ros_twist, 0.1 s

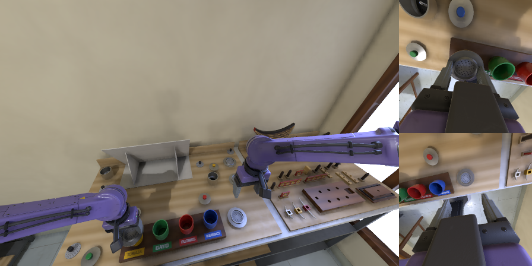R 393 -239 242, 0 0 -100, 0 -100 0, 74. L 388 203 116, 0 0 -100, 3 -100 0, 59. Base. Camera 137 -15 717, 80 -14 -58, -18 -98 0

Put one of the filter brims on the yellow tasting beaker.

right_twist: {linear: {x: 0.000, y: 0.000, z: 0.000}, angular: {x: 0.00, y: 0.00, z: 0.00}}
right_gripper: {position: 0.074}
left_twist: {linear: {x: 0.000, y: 0.001, z: -0.027}, angular: {x: 0.00, y: 0.00, z: 0.00}}
left_gripper: {position: 0.046}
cmd_vel: {linear: {x: 0.000, y: 0.000}, angular: {z: 0.00}}
